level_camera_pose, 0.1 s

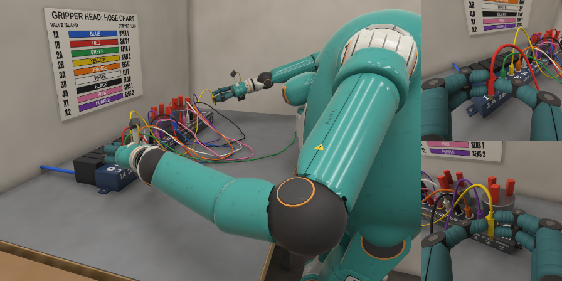R 5 275 1357, -95 32 -3, -5 -4 100, 7, tips 0 -13 129, 12 11 130, -12 11 130. L -217 274 753, -51 15 85, 86 7 50, 7, tips 0 12 129, 12 -12 131, -12 -12 130. Base. Camera 391, 0 32 95, 100 1 0
R501569589405532497495496600007t500500500i500500500m500500500 L446569438449515585586507550007t500500500i500500500m500500500 B500500500

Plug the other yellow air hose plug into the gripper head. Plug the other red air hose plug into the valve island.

R499569589402517498497495600000t500515489i500487492m500488493 L445569443437507577578505563000t500484489i500515490m500513493
